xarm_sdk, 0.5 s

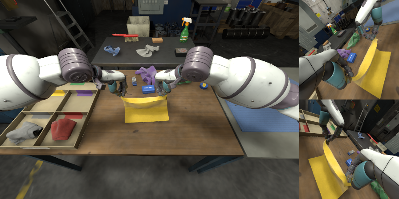R 597 -66 982, 0 0 -100, 82 58 -1, 0, tips 21 58 149, 30 66 152, 6 66 151. L 599 153 977, 0 0 -100, -83 55 0, 0, tips 20 -57 150, 32 -68 154, 6 -62 151. Base. Head 0 50. Camera 205 0 1408, 64 0 -77, 0 -100 0
right.set_servo_cartesian([596.6, -65.6, 982.0, -179.7, 0.0, 125.3])
right.set_gripper_position(0)
right.move_thumb(21.4, 57.7, 149.0)
right.move_index(29.7, 66.4, 152.4)
right.move_middle(6.3, 66.4, 151.4)
left.set_servo_cartesian([599.4, 153.4, 977.0, 179.8, -0.1, -123.5])
left.set_gripper_position(0)
left.move_thumb(19.9, -57.2, 149.7)
left.move_index(32.1, -68.3, 154.2)
left.move_middle(6.5, -62.2, 151.0)
base.move(0.0, 0.0, 0.0)
head.move(0.1, 50.4)

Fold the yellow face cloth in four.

right.set_servo_cartesian([628.2, -65.0, 949.9, -179.8, 0.0, 125.2])
right.move_thumb(24.1, 72.2, 142.3)
right.move_index(29.2, 54.5, 147.3)
right.move_middle(6.5, 65.3, 150.5)
left.set_servo_cartesian([633.0, 154.0, 948.9, 180.0, -0.1, -123.4])
left.move_thumb(24.1, -74.5, 141.9)
left.move_index(29.5, -52.1, 147.2)
left.move_middle(6.3, -60.4, 149.8)
head.move(-0.1, 50.3)
